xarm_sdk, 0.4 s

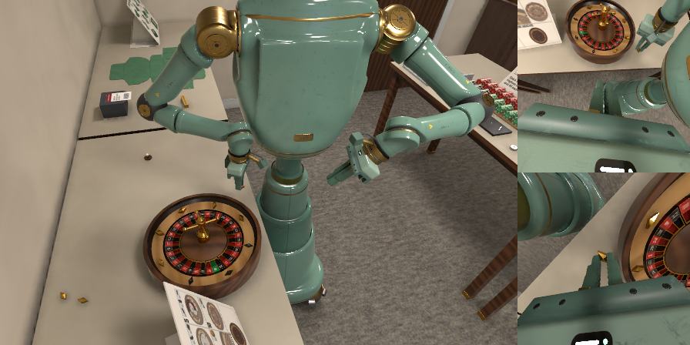R 116 -194 947, 0 -1 -100, 93 -37 0, 13. L 309 45 1137, -9 -65 -75, -99 15 0, 4. Base. Camera 913 -245 1754, -72 11 -68, 12 99 3
right.set_servo_cartesian([116.4, -193.6, 946.9, -179.9, 0.5, 68.4])
right.set_gripper_position(99)
left.set_servo_cartesian([309.2, 44.6, 1136.9, -179.7, -41.2, -98.5])
left.set_gripper_position(35)
base.move(0.0, 0.0, 0.0)

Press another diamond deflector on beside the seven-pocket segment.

right.set_servo_cartesian([201.0, -191.2, 954.4, -180.2, 0.4, 60.2])
right.set_gripper_position(0)
left.set_servo_cartesian([309.4, 44.5, 1136.7, -179.7, -41.3, -98.5])
left.set_gripper_position(56)
